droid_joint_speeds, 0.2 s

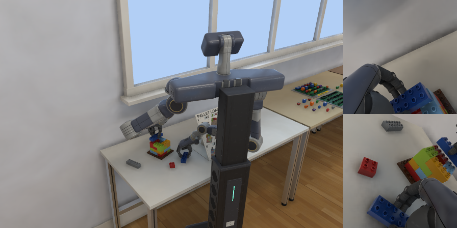R joints 3 -3 -49 91 9 -53 -19, 300 100 802, 0 0 -100, 48 88 0, 26, tips 15 25 124, 23 66 125, 7 66 125, -10 43 56, -22 42 51. L joints 65 54 -112 108 12 -84 93, 442 249 899, 1 -1 -100, -81 -59 0, 25, tips 14 -26 124, 24 -66 125, 6 -67 125, -10 -43 56, -22 -42 51. Torso joints 674. Base. Camera -1215 609 1917, 86 -24 -46, -28 -96 -1

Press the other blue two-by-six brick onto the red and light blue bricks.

[0.00, 0.00, 0.00, 0.00, -0.01, 0.00, 0.01, 0.89, 0.000, 0.000, 0.000, 0.000, 0.000, 0.000, 0.000, 0.000, 0.000, 0.000, 0.000, 0.000, 0.000, 0.000, 0.000, 0.01, 0.00, -0.02, -0.02, 0.00, 0.02, -0.01, 0.89, 0.000, 0.000, 0.000, 0.000, 0.000, 0.000, 0.000, 0.000, 0.000, 0.000, 0.000, 0.000, 0.000, 0.000, 0.000, 0.000, 0.000, 0.000, 0.00]
